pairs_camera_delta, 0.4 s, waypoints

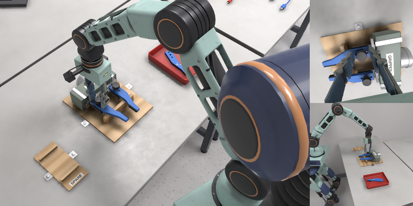R -190 -17 1131, -5 59 81, -81 -49 31, 41. Base. Camera 1845, 5 -59 -81

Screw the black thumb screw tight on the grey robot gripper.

position x=+0 y=-5 z=-6 grip=+1 | base forward=+0 left=+0 turn_left=+0.0
